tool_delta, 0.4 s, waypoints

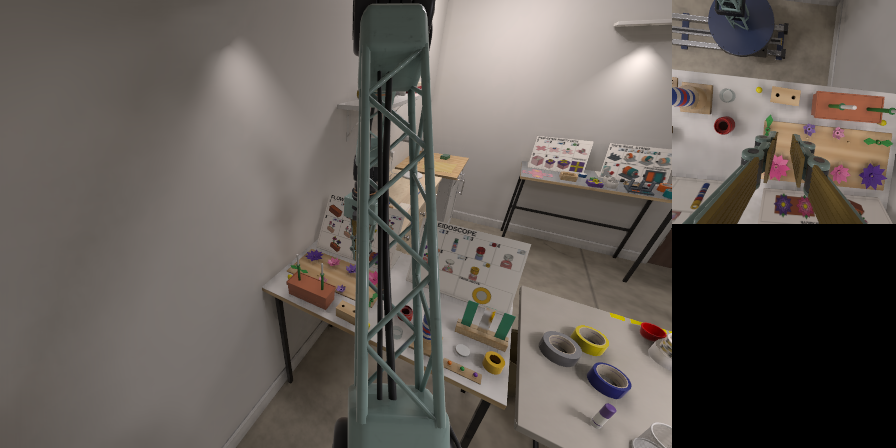R 94 634 847, -2 100 -1, -84 -1 54, 25. Base. Camera 884, 0 51 86, 100 0 0

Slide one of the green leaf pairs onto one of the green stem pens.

R469451644501498504500 B500500500
